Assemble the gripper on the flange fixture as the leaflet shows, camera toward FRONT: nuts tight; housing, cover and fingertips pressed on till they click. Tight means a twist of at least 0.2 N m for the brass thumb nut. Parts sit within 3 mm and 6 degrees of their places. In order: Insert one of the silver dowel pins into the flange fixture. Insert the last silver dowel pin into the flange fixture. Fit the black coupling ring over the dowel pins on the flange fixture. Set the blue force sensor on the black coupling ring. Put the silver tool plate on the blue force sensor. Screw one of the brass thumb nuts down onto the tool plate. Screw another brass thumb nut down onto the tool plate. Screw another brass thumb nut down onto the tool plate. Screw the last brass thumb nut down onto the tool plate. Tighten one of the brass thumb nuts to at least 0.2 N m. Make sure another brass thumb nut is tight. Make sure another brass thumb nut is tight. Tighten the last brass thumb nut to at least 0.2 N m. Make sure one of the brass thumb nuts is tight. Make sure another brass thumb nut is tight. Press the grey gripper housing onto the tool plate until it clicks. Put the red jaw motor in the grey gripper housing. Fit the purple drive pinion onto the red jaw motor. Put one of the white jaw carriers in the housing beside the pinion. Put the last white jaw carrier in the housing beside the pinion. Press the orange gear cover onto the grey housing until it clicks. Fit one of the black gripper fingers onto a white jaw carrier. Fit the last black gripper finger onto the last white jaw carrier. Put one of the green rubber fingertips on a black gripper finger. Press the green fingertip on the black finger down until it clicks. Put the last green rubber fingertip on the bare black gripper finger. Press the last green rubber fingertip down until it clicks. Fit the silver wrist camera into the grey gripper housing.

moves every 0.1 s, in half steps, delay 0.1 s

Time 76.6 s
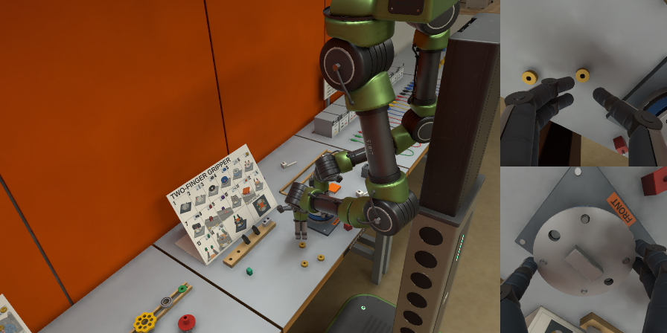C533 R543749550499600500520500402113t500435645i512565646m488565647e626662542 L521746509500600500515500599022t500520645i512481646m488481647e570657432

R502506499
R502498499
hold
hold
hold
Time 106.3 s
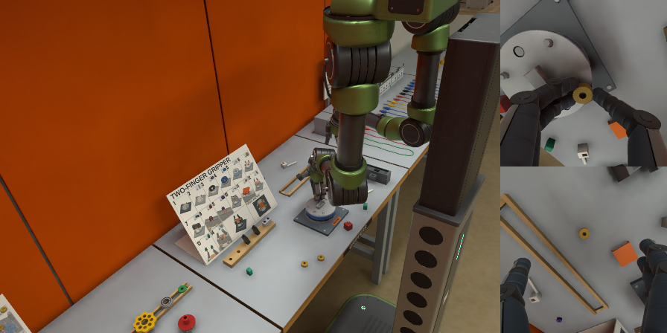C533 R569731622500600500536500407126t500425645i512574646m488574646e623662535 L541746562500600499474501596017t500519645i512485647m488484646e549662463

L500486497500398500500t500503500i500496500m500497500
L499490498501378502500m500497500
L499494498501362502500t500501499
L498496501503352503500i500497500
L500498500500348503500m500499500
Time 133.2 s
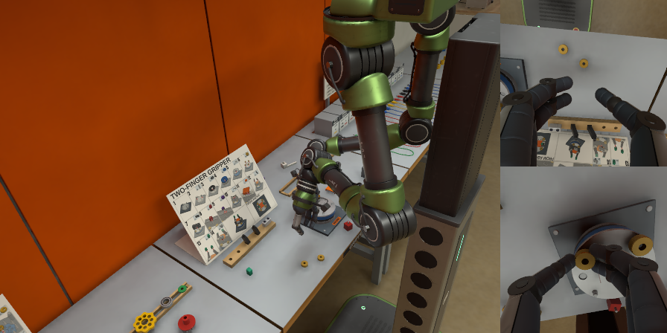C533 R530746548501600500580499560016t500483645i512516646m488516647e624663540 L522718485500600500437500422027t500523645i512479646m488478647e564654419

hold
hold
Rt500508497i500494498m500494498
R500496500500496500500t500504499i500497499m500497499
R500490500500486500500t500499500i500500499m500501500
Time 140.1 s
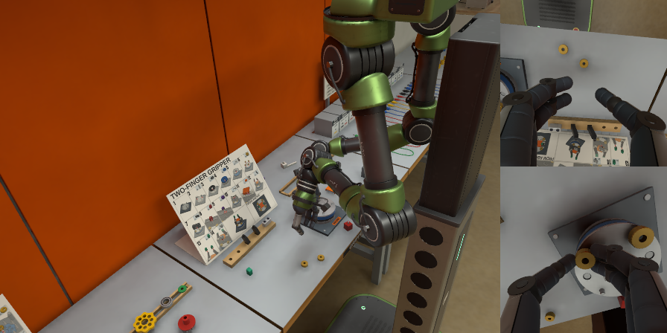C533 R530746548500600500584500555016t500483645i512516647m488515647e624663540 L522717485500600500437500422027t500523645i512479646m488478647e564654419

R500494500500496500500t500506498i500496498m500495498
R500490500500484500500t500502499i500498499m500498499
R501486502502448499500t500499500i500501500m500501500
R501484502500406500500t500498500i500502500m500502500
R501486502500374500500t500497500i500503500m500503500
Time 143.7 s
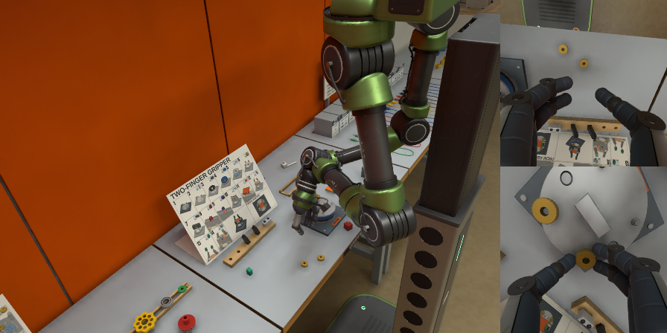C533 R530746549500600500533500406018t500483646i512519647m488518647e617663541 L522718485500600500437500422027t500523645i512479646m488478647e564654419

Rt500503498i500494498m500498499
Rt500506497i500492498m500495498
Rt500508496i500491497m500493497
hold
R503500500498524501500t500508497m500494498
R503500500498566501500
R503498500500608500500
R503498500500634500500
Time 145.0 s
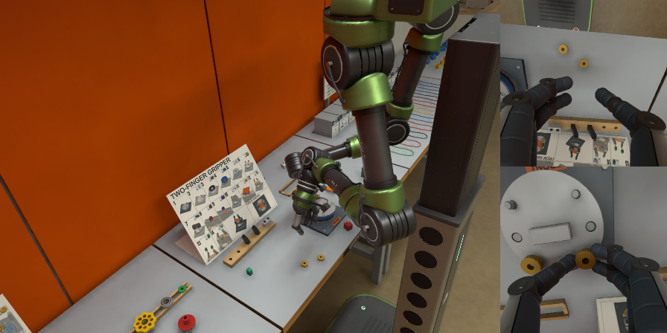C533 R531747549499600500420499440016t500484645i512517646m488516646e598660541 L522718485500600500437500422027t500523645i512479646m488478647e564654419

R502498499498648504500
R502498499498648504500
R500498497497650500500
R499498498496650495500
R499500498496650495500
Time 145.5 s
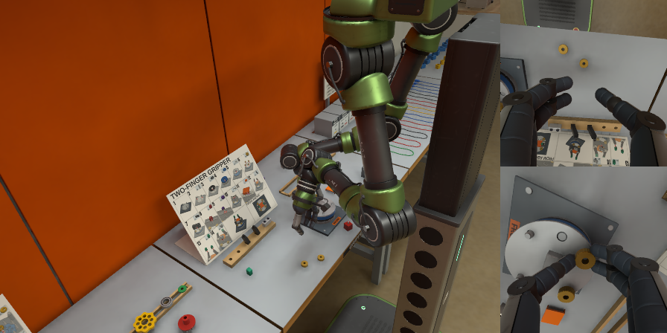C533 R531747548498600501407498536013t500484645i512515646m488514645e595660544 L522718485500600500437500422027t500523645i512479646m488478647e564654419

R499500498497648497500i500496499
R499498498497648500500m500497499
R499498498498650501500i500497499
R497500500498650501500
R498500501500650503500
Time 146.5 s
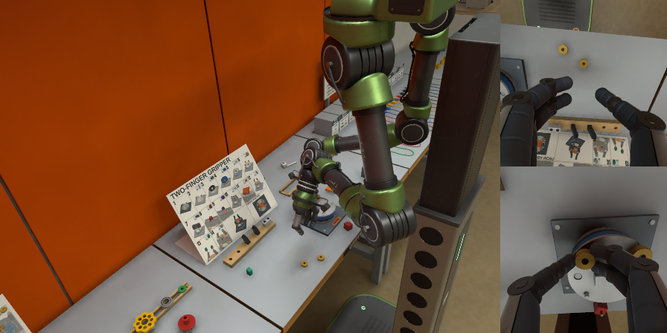C533 R530747548502600500573498569016t500483645i512516646m488515646e621663541 L522718485500600500437500422027t500523645i512479646m488478647e564654419

hold
hold
hold
hold
R501494502500496500500t500506498i500496499m500496499
R501490502500486500500t500502500i500499500m500499500
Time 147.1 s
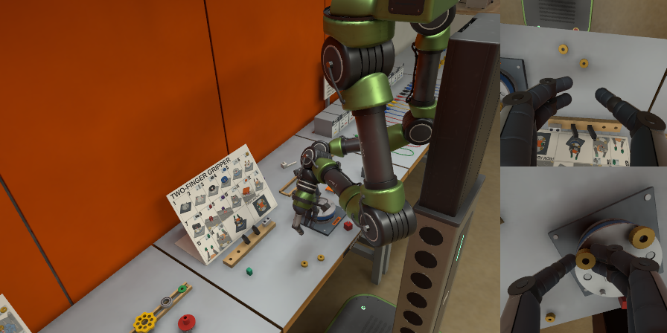C533 R530747548500600500583500555016t500484645i512516646m488516646e624663540 L522718485500600500437500422027t500523645i512479646m488478647e564654419

R501486502500448500500t500499500i500501500m500501500
R501484502500408500500t500498500i500502500m500502500
R501486502500374500500t500497499i500503499m500503499
R502492499500360500500i500503500m500503500
R503496497499354498500m500502500
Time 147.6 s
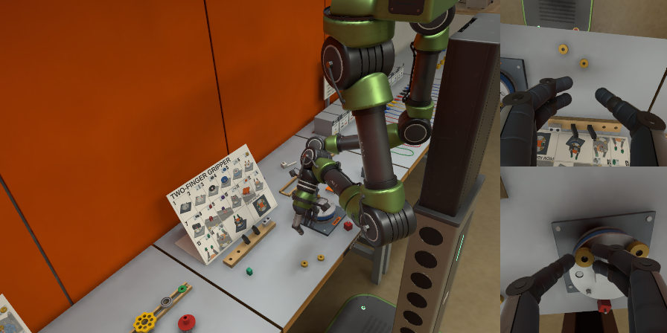C533 R530745548500600501548499588021t500480645i512519646m488518646e616663542 L522717485500600500437500422027t500523645i512479646m488478647e564654419

R503498497499352498500t500498500i500502500
R504498499497352497500m500501500
R504498499497352497500i500501500
R504496499499354498500t500499501m500502501
R504496499501354502500
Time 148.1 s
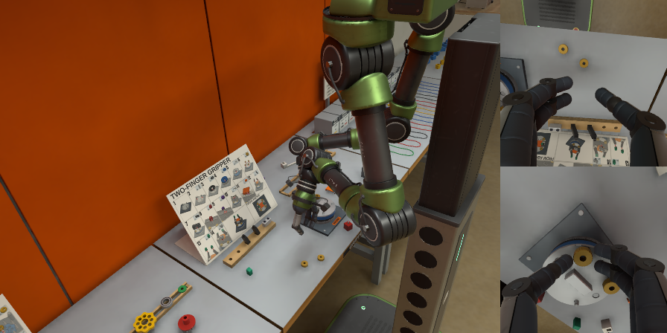C533 R530744548499600501451499587025t500478645i512521646m488520646e601661545 L521718485500600500437500422027t500523645i512479646m488478647e564654419

R506498501505354506500
R506498501509354511500
R506498501507354505500
R504498499505352496500
R503498500506352488500
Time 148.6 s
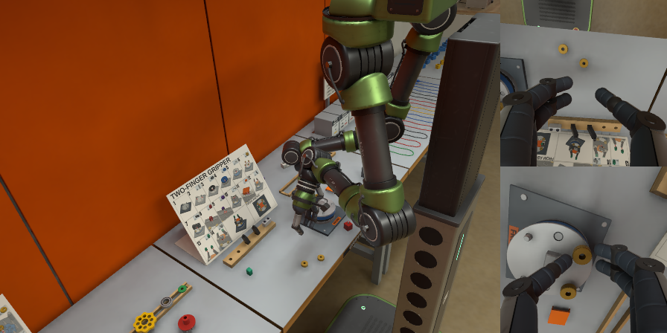C533 R530744549493600501400493505027t500477646i512521646m488522647e598661543 L521718485500600500437500422027t500523645i512479646m488478647e564654419

R500498500504354486500
R501498502504354489500
R501500502503354495500
R501502502503354497500
R501506502503354500500
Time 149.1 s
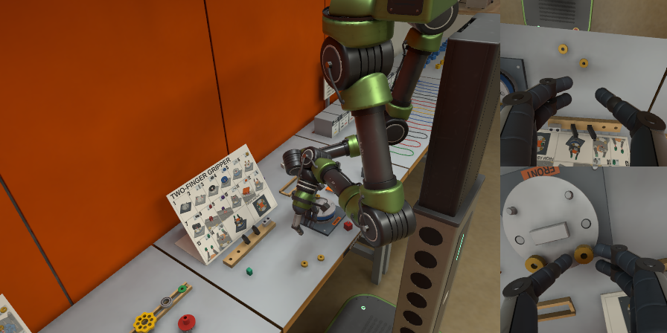C533 R530744549500600499442499418027t500478646i512521646m488522647e603661540 L521718485500600500437500422027t500523645i512479646m488478647e564654419

R501510502503354500500
R501514502501360502500
R500510500501398502500
R502506499501442502500
hold
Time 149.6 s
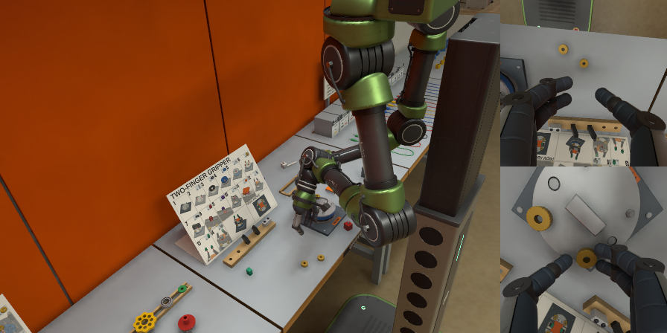C533 R530746549501600500528500404027t500478646i512521646m488522647e616663541 L522717485500600500437500422027t500523645i512479646m488478647e564654419

hold
R500500500498498501500
hold
hold
hold
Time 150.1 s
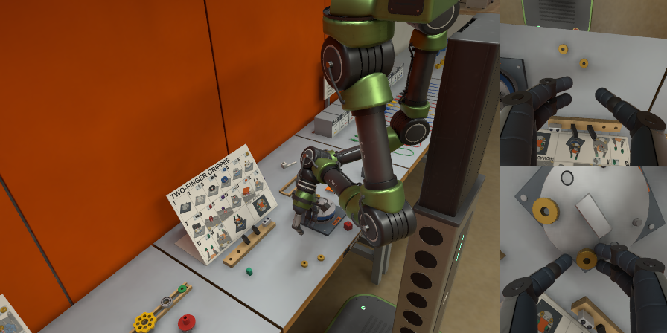C533 R530747549500600500534500406027t500478646i512521646m488522647e617663541 L521718485500600500437500422027t500523645i512479646m488478647e564654419

Rt500506500i500496501m500494500
hold
Rt500506500i500495500m500494500
Rt500506499i500500499m500499499
Rt500503500
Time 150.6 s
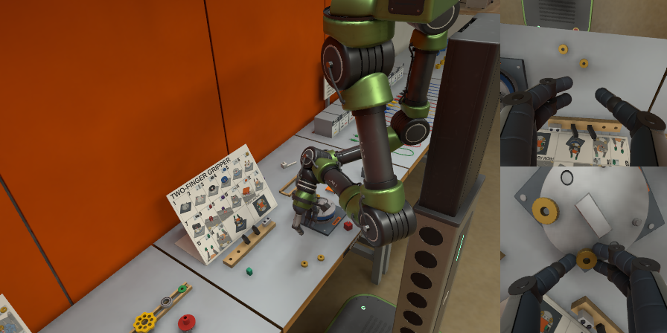C533 R530747549500600500533500406018t500484646i512519647m488518647e617663541 L522718485500600500437500422027t500523645i512479646m488478647e564654419

Rt500504498i500495498m500495498
Rt500506497i500492498m500492498
Rt500508496i500490497m500490497
R502498499500524500500i500491498
R503498500500568500500
R503498500500608500500
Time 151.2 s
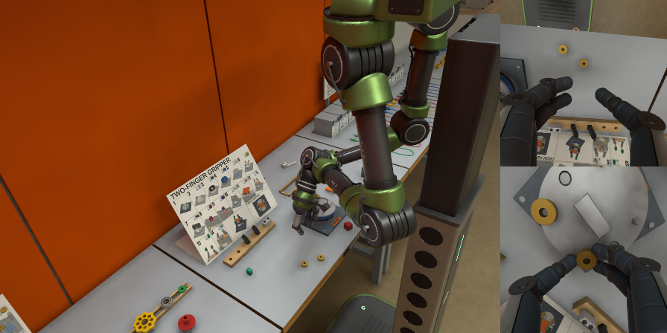C533 R530747549500600500523500403016t500484645i512517647m488517647e615663541 L522717485500600500437500422027t500523645i512479646m488478647e564654419

R503498500500634500500m500492498
R503498500502644499500
R503498500502648499500
R502498499502648499500
R502498499502648499500
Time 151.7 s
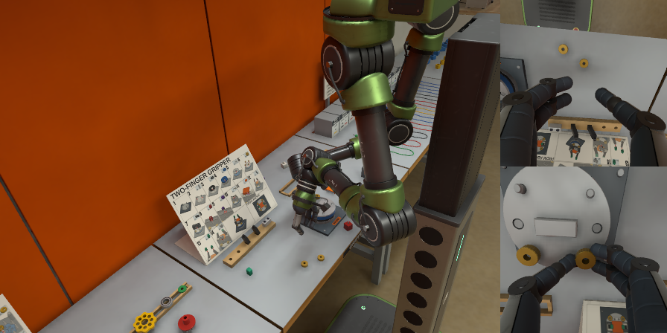C533 R530747549499600500434499425016t500483645i512517647m488516647e600661540 L522718485500600500437500422027t500523645i512479646m488478647e564654419

R502498499500648500500
R502498499498650504500
R502498499498650504500i500495498m500495498
R500498500497650500500
R500498500496648495500
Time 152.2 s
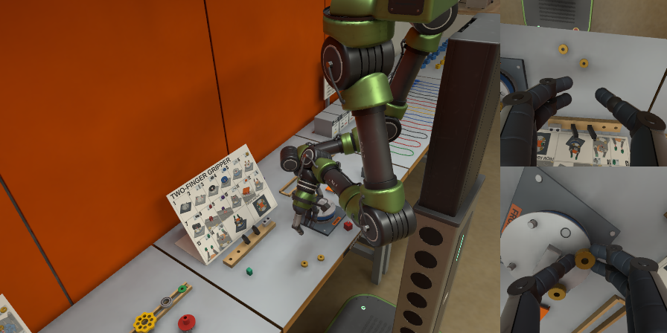C533 R531747548497600501401497517016t500483645i512516646m488515646e595660543 L522718485500600500437500422027t500523645i512479646m488478647e564654419

R499498498496648495500
R499498498497648497500
R499500498497650500500
R497500500498650501500
R497498500498650501500
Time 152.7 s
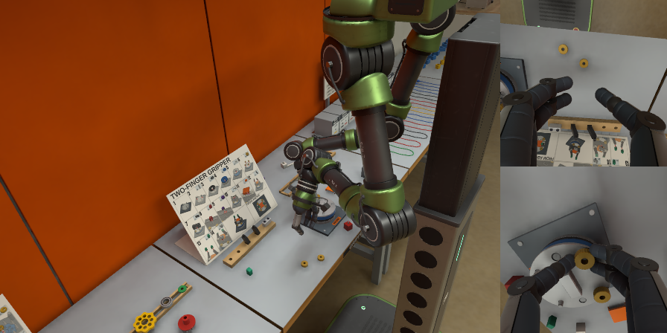C533 R530747548501600501462499592015t500483645i512516646m488514646e602661545 L522718485500600500437500422027t500523645i512479646m488478647e564654419

R497498500500650503500
R498500501500650503500
R497500503500650503500
R497500503500650503500
R497498503499626506500
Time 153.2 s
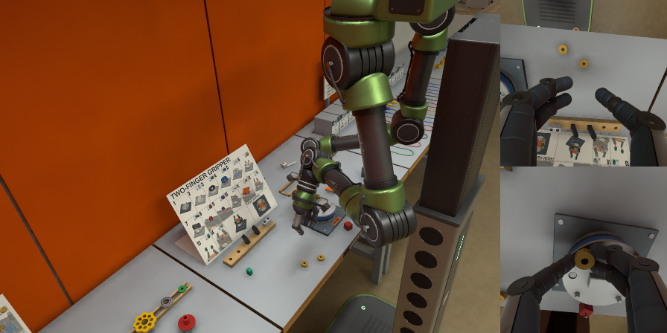C533 R530747548502600501559498581015t500483645i512516646m488515646e618663541 L522718485500600500437500422027t500523645i512479646m488478647e564654419

R498498501499582506500
hold
hold
hold
hold
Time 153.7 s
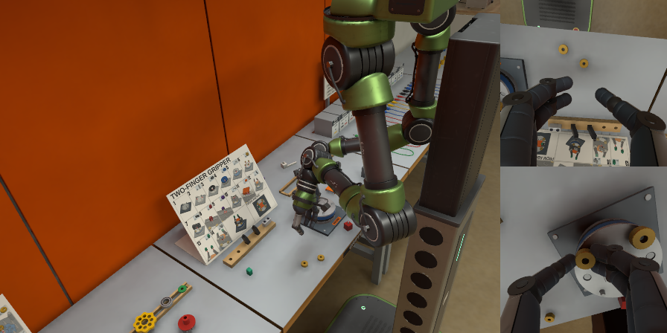C533 R530747548500600500583500555015t500483645i512516646m488515646e624663540 L522717485500600500437500422027t500523645i512479646m488478647e564654419

R500494503501496502500t500507498i500495499
R500490503500486500500t500502500i500498500m500498500
R500486503500448500500t500499500i500501500m500501500
R501484502500408500500t500498500i500502500m500502500
R501486502500374500500t500497499i500503499m500503499
R503490500500358500500m500503499
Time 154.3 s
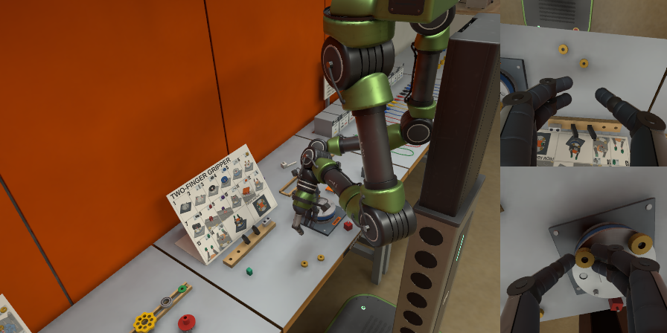C533 R530745548500600501564499577020t500481646i512518646m488517647e619663541 L522717485500600500437500422027t500523645i512479646m488478647e564654419

R502494499497352500500
R502496499497352500500t500499500i500502500m500503500
R503498497496352498500t500499501m500502501
R504498499499352498500t500498501
R504498499499352498500i500501501
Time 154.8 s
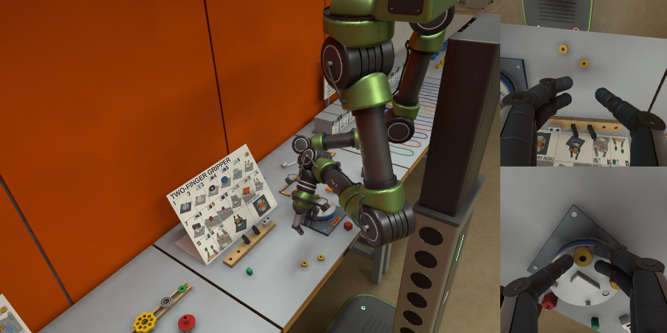C533 R530745549499600501470499596025t500479645i512521646m488521646e604661545 L521718485500600500437500422027t500523645i512479646m488478647e564654419

R506496498501352502500
R506496498505352506500
R507498499507352512500
R506498501507352505500
R504498502506354495500
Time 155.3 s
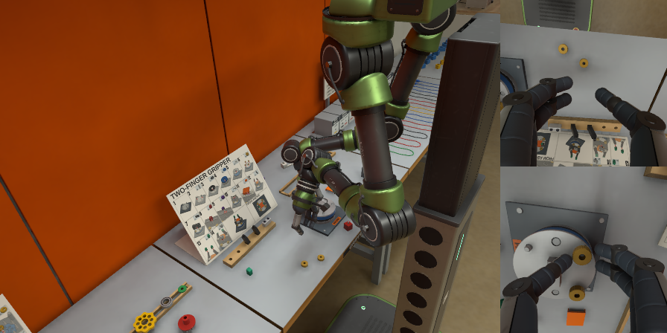C533 R530745549493600501403493525027t500477646i512522647m488521647e599661543 L521718485500600500437500422027t500523645i512479646m488478647e564654419

R501498502506354488500
R498498501504354486500
R500498500504354489500
R501498502505354493500
R503502500503354497500
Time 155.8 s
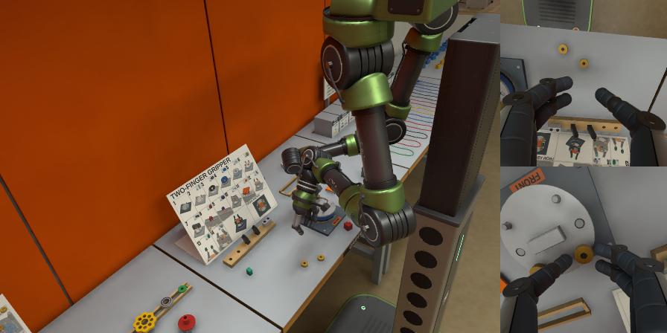C533 R530745549499600499427499432027t500477646i512522647m488521647e601661540 L521718485500600500437500422027t500523645i512479646m488478647e564654419

R503506500502354499500
R503510500500352500500
R501514502501360502500
R501510502501398502500
R500506500503442503500
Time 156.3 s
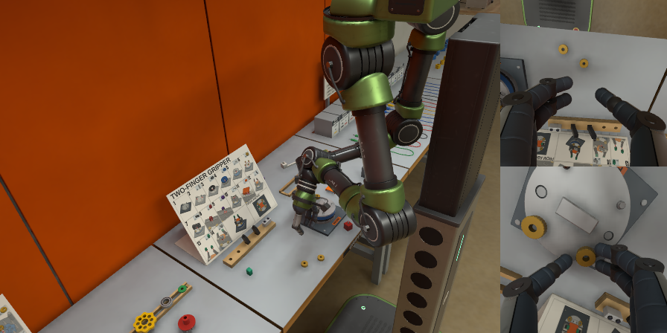C533 R530746549501600499517499402027t500477646i512522647m488521647e615663541 L522718485500600500437500422027t500523645i512479646m488478647e564654419

hold
hold
hold
hold
Rt500506500i500494500m500495500
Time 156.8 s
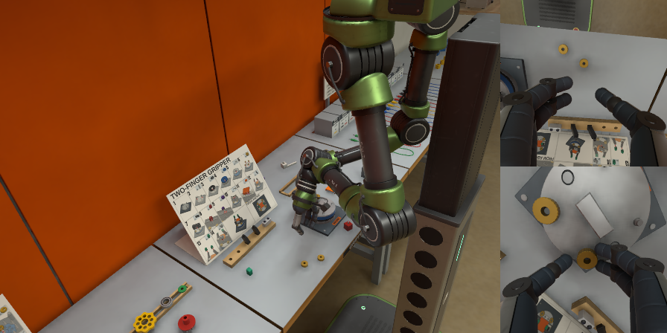C533 R530747549500600501533501406027t500477646i512522647m488521647e617663541 L521718485500600500437500422027t500523645i512479646m488478647e564654419

hold
Rt500506500i500494500m500495500
Rt500506500i500500499m500500499
Rt500506500m500501500
Rt500502499i500496499m500498499
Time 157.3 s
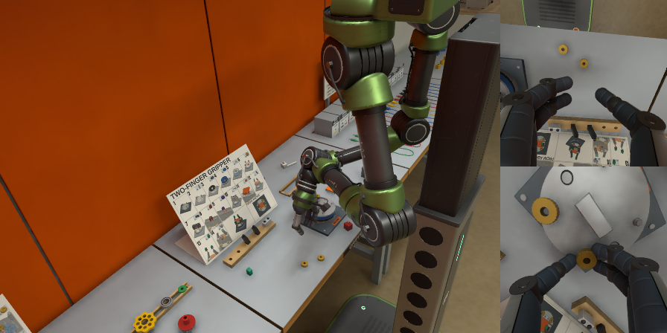C533 R530747549500600501533501406017t500484646i512519647m488519647e617663541 L522718485500600500437500422027t500523645i512479646m488478647e564654419

Rt500504497i500492498m500493498
Rt500506496i500490498m500491498
R503500500500524500500t500508497
R503500500500566500500t500508497m500493498
R503500500500608500500
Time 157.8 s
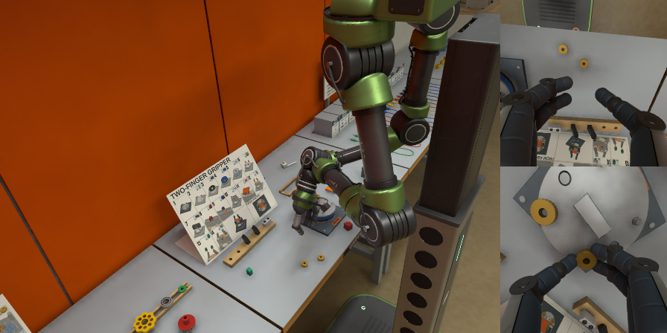C533 R530747549500600500523500403015t500485645i512517647m488517647e615663541 L522717485500600500437500422027t500523645i512479646m488478647e564654419

R503500500500634500500
R503498500500646500500
R503498500500648500500m500494498
R502498499500648497500
R502498499500648497500
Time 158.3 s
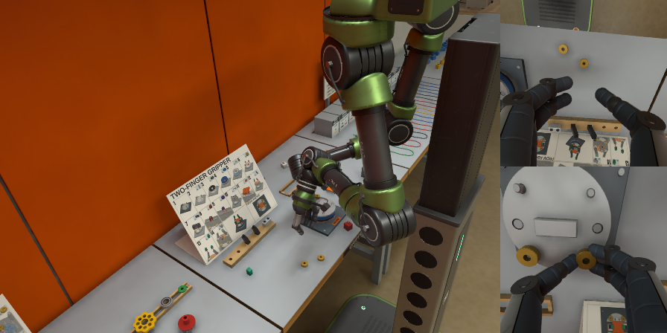C533 R530747549499600500434499425009t500487644i512513646m488512645e600661540 L521718485500600500437500422027t500523645i512479646m488478647e564654419

R502498499499648498500i500495498
R502498499498648501500
R502498499498650501500
R499496498499650498500
R499496498497650497500
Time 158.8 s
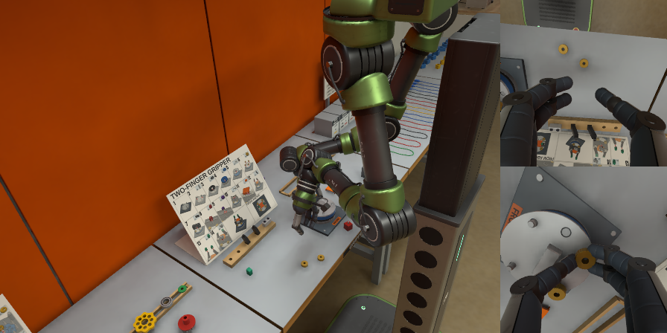C533 R531747549499600501401499517009t500486644i512513646m488511645e594659544 L522718485500600500437500422027t500523645i512479646m488478647e564654419

R499498498499648498500
R499498498499648498500
R499498498498650501500
R497498500498650501500t500508497
R497498500498650501500
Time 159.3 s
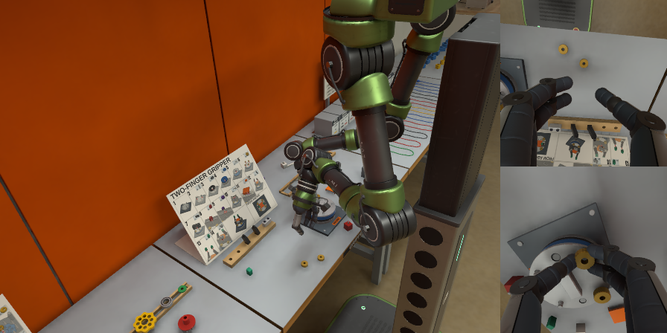C533 R531747548500600501462499592009t500486645i512512645m488511645e602661545 L522718485500600500437500422027t500523645i512479646m488478647e564654419

R496498501498650501500i500497499
R498498501498650501500
R497498503500650503500
R500498503500650503500m500497499
R500498503501626504500m500496499
